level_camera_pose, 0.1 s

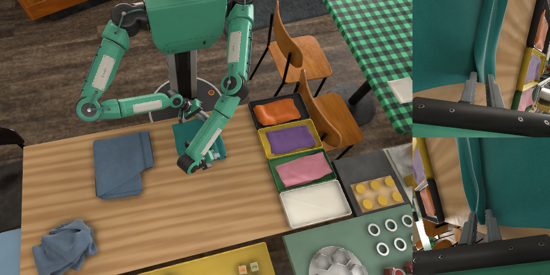R 36 1263 678, 72 69 -9, -69 70 -15, 16. L 87 1264 467, 61 68 41, 69 -71 16, 17. Base. Camera 1293, 3 91 41, 100 -3 0
R509816419572569491431570485016 L522816367561568541569429516017 B500500500

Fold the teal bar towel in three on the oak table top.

R506815419 L519815366
